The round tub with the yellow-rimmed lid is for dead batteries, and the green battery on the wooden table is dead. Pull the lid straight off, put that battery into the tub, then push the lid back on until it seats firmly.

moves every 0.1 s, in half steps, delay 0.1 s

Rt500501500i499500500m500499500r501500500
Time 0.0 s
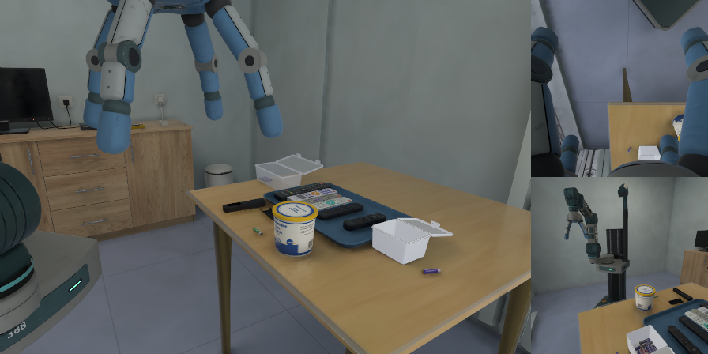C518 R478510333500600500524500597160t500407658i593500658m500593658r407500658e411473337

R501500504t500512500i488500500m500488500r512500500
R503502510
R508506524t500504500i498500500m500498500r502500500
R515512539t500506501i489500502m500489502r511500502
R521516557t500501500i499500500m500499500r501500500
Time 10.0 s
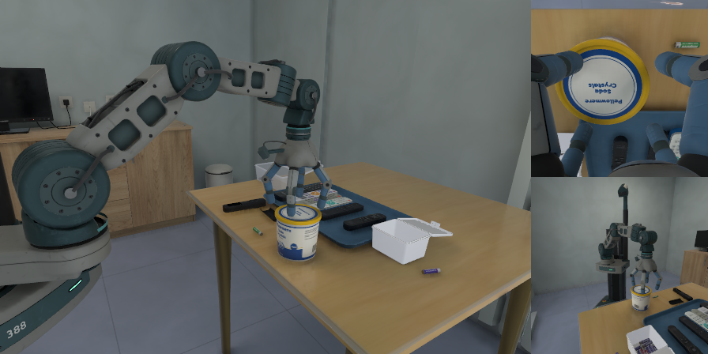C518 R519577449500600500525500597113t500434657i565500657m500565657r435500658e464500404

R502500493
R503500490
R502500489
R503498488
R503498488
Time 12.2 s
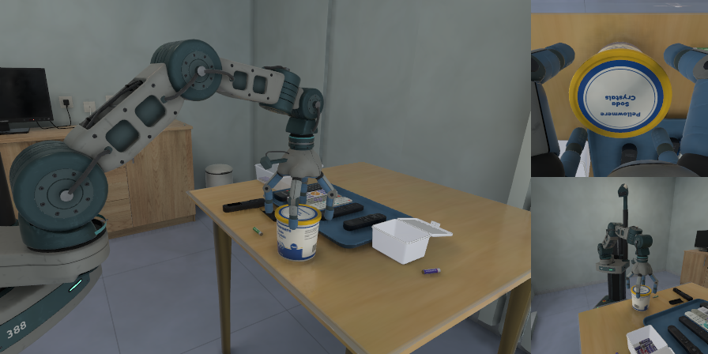C518 R520582444500600500525500597129t500426657i574500657m500574657r426500658e465500400

hold
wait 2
R500500500t500513500i488500500m500488500r511500500
hold
R500500503i488500500m500488500r511500500
Rt500501500i496500500m500496500r502500500
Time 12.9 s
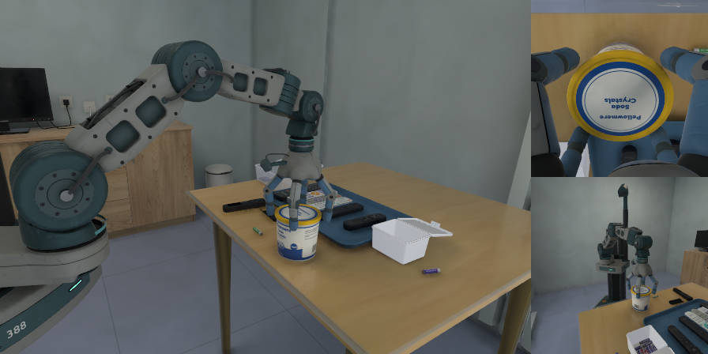C518 R520583444500600500524500597114t500434657i567500657m500568657r433500658e465500401

R500500500t500506500i489500500m500488500r509500500
Rt500512500i481500500m500480500r517500500
Ri480500500r519500500
R501500502
Ri481500499m500480499
Rr517500499
hold
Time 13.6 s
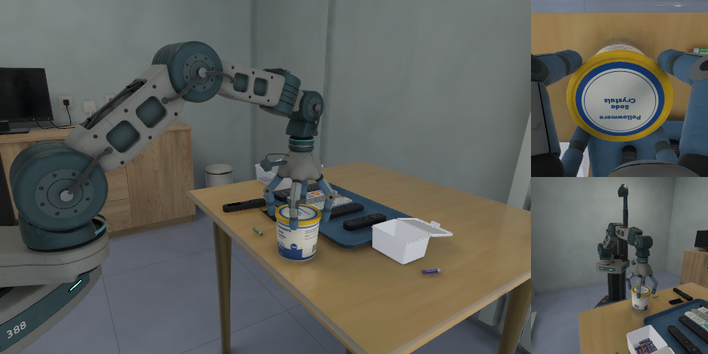C518 R520583444500600500525500597112t500435657i566500658m500566658r435500658e466500401

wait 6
R501498502
R501496502
R500492500
R500492500
R499494498
R500496497
R500496497
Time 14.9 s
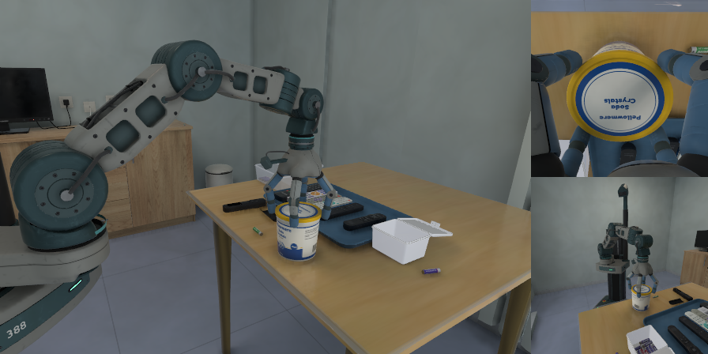C518 R520582444500600500524500597112t500435657i566500658m500566658r435500658e465500401

R500496500
R500498500
hold
hold
R500494500
R500488500
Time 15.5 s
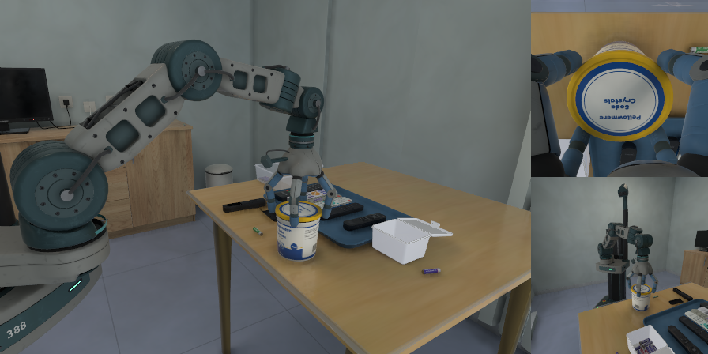C518 R521581444500600500524500597112t500435657i566500658m500566658r435500658e465500401

R500476500
R499464498
R503458490
R511460479
R522472463m501480499
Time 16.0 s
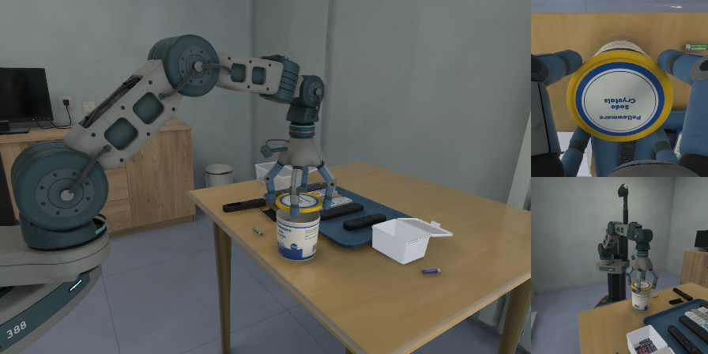C518 R521574444500600500524500597112t500435657i566500658m500566658r435500658e464498400

R530484450m501480499
R535492443m501480499
R535496443m501480499
R533500445m501480499
R534500442m502480499
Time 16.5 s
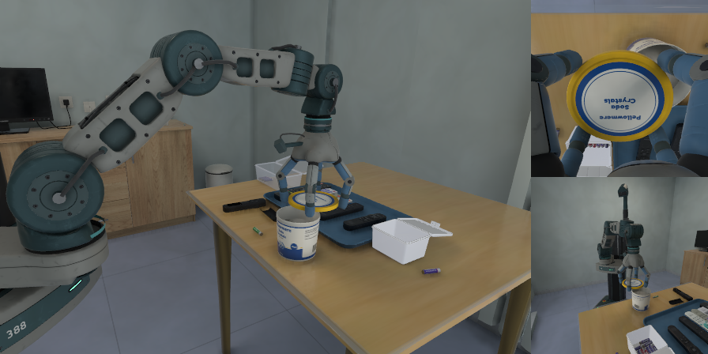C518 R528569431500600500524500597112t500435657i566500658m500566658r435500658e467497393

R532502443m502480499
R530506444m502480499
R532510446m502480499
R530516447m502480499
R525528453m502480499
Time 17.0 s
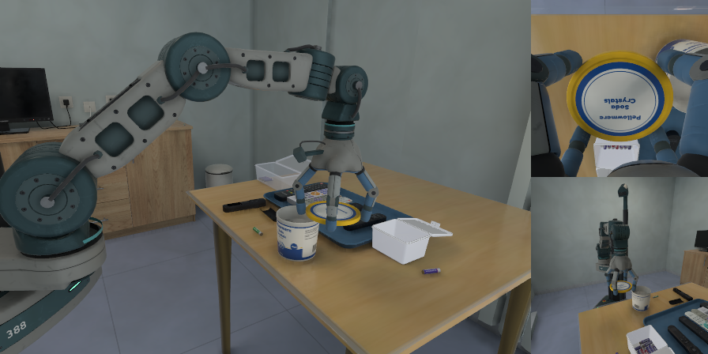C518 R538571414500600500524500597112t500435657i566500658m500566658r435500658e473500384

R519542465m502480499
R511556482m502480499
R506564491m502480499
R500564497m502480499
R500562500m502480499
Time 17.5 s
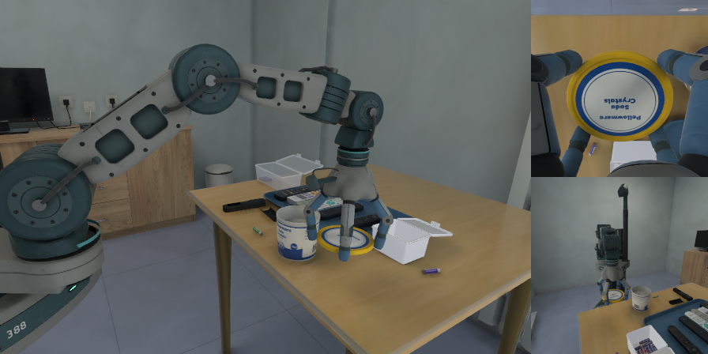C518 R541583408500600500524500597112t500435657i566500658m500566658r435500658e476503382

R500564500m502480499
R499564498m502480499
R499552498m502480499
R498540501m502480499
R498528501m502480499
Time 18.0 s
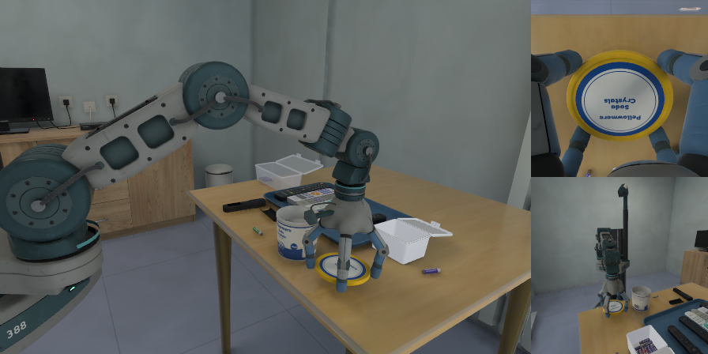C518 R541599408500600500524500597112t500435657i566500658m500566658r435500658e478509383

R501518502m502480499
Rm502480499
Rm502480499
Rm502480499
Rm502480499
Rm502480499
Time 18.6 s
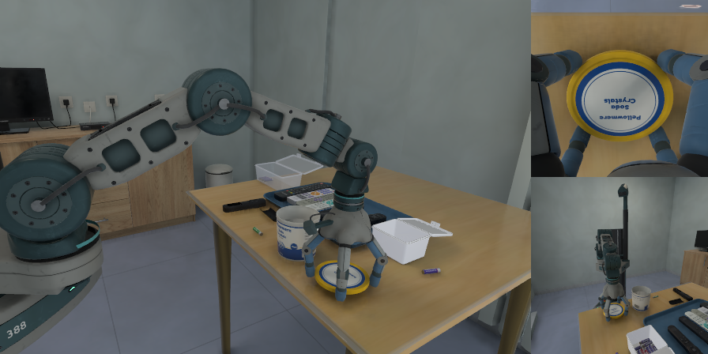C518 R541604408500600500524500597112t500435657i566500658m500566658r435500658e479511383

R500502500m502480499
R502504499m502480499
R502506499m503480499
R500506500m503480499
R500508500m503480499
R500508500m503480499
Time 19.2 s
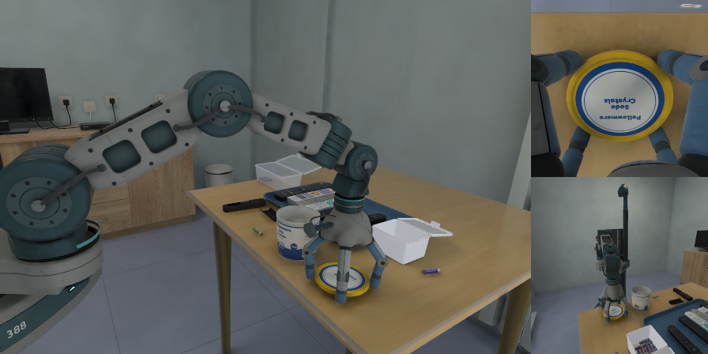C518 R541605408500600500524500597112t500435657i566500658m500566658r435500658e480511383

R500506500m503480499
Rm503480499
Rm503480499
Rm503480499
Rm503480499
Rm503480499
R499502498m503480499
R499504498m503480499
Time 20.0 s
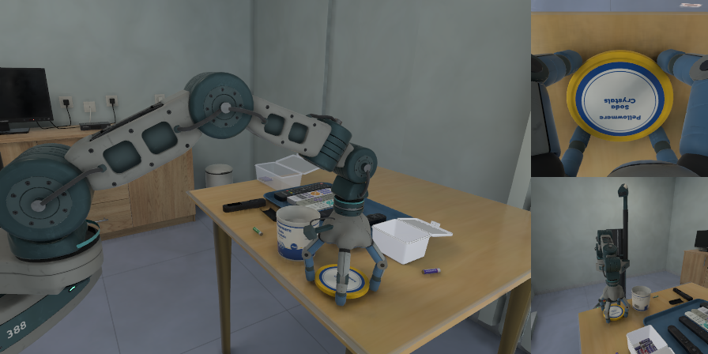C518 R541606408500600500524500597112t500435657i566500658m500566658r435500658e480512384

R500504500m503480499
Rm503480499
Rm503480499
R500502500m503480499
Rm503480499
Rt500509500i486500500m502485500r513500500
Rt500503500i495500500m501495500r504500500
Rt500499500i501500500m500501500r499500500
Rt500497500i503500500m500503500r497500500
Rt500495500i504500500m500504500r496500500
hold
Rt500498500i503500500r497500500
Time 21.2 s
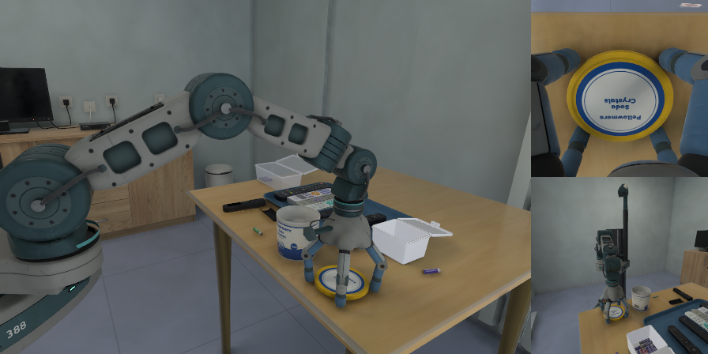C518 R541607408500600500524500597120t500431657i569500658m500570658r432500658e480512384

Ri503500500m500501500r497500500
Rm500499500r497500500
hold
Ri502500500r498500500
Rr498500500
hold
R500500500
R500494500
R500486500
R500472500t500499500i499500500r501500500
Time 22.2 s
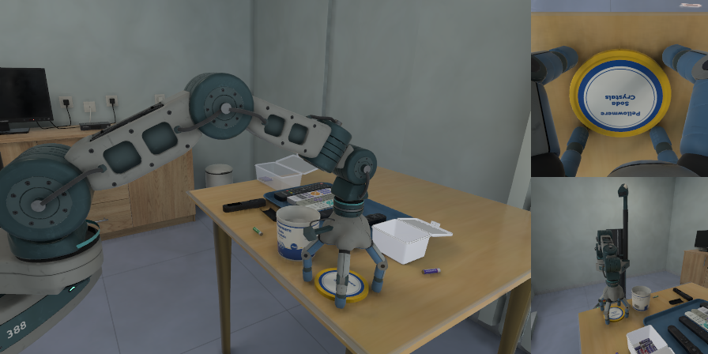C518 R541606408500600500524500597122t500430657i572500658m500570658r428500658e480512383

R500458500m500501500
R500442500
R497430500i499500500
R495426504
R491426512
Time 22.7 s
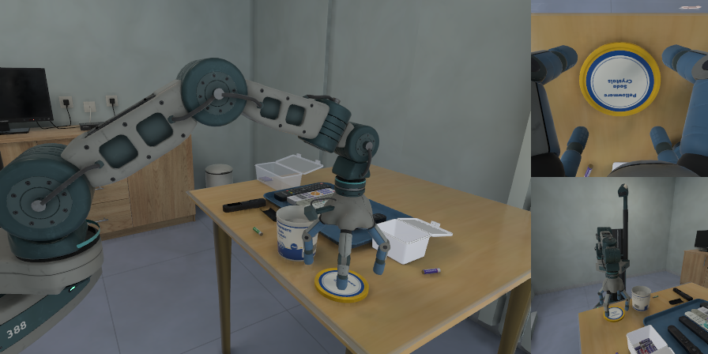C518 R541594408500600500524500597123t500429657i572500658m500571658r429500658e477506383

R485428524
R480434530
R479446529
R483460521
R488474514
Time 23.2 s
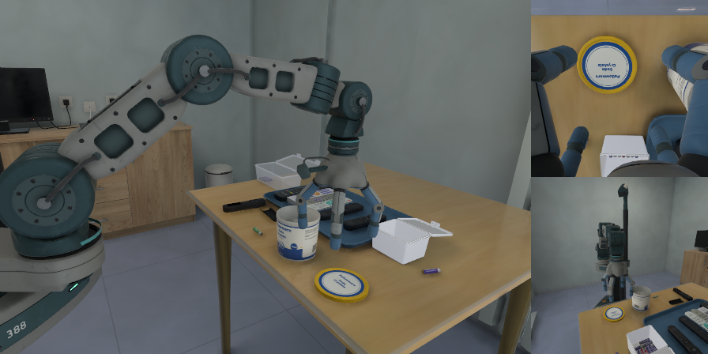C518 R537576414500600500525500597123t500429657i571500658m500571658r429500658e472499384

R493486510
R496494505
hold
hold
hold
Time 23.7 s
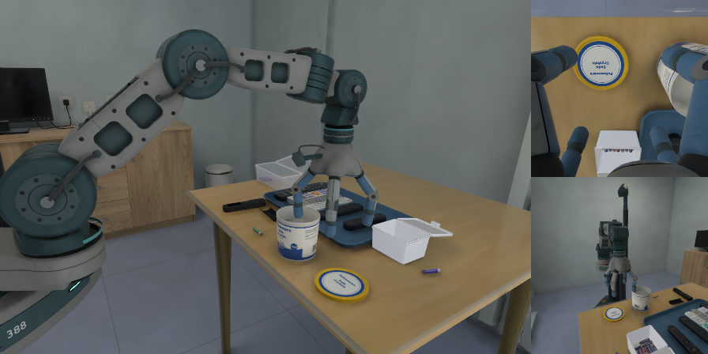C518 R535572416500600500524500597123t500429657i571500658m500571658r429500658e471498386

Rt500499500i503500500m500501500r497500500
Rt500493501i517500499m500507501r483500498
Rt500487502i533500493m500515501r467500493
Rt500481500i543500486m500515501r457500486
Rt500487500i538500482m500516499r461500482
Rt500490499i525500485
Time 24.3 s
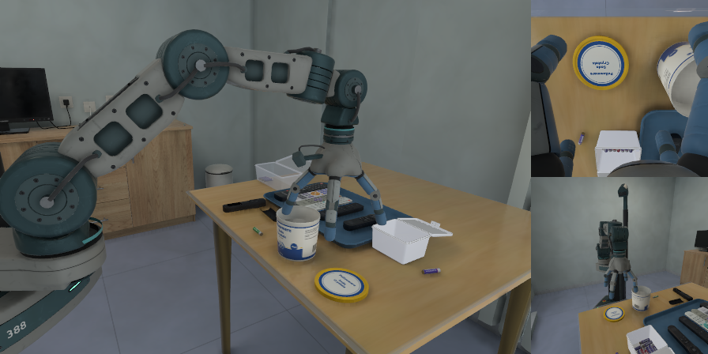C518 R535572416500600500524500597153t500413658i606500651m500585659r394500651e471498386

hold
hold
Ri502500498m500501500r498500498
R498500501t500512500m500488500
R497500502500502500500
R493498508500504500500t500510499m500489500
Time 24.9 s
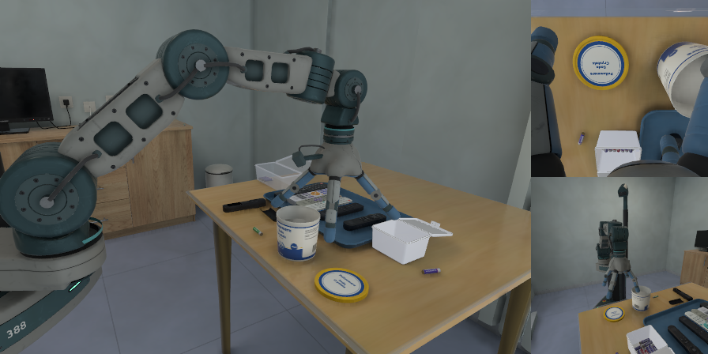C518 R535572416500600500525500597160t500408658i624500638m500592658r376500639e471498386

R491498514500508500500t500509499m500490499
R486498521500512500500t500511500m500489500
R481500525500514500500t500512500m500489500
R478500527500514500500t500512500m500488500
R478502527500516500500t500511500m500489500
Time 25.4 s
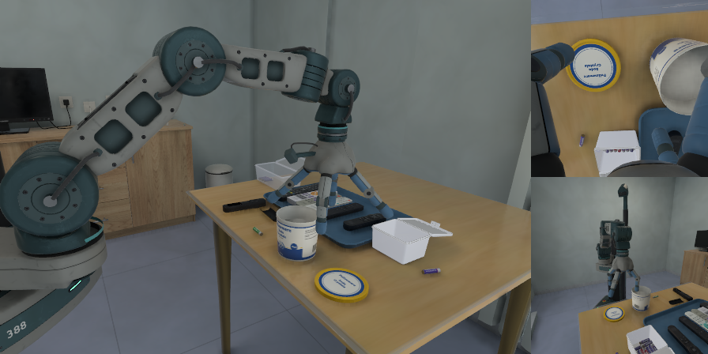C518 R532572421500600500534500594123t500429658i624500638m500572658r376500638e468496388

R478500527500516500500t500511500m500489500
R478500527500516500500t500512500m500488500
R479500529500516500500t500512500m500488500
R480500530500516500500t500512500m500488500
R480498530500516500500t500512493m500488498
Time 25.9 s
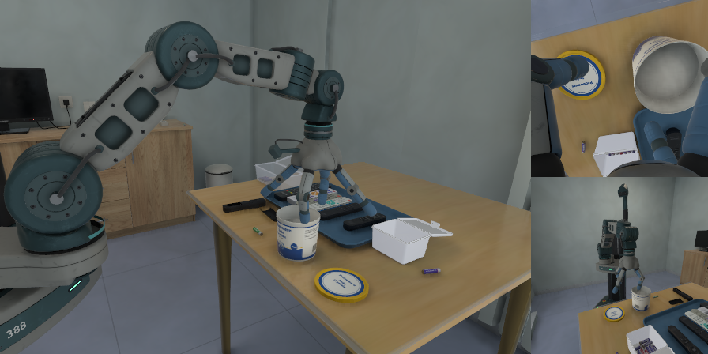C518 R526572429500600500548500588089t500447658i624500638m500555658r376500638e465494392

R477500530500516500500t500512483m500488489
R476500531501516502500t500511477m500488481
R476498528501516502500t500512477m500486472
R479498526500516500500t500511485m500488478
R479500529500516500500t500511492m500489486
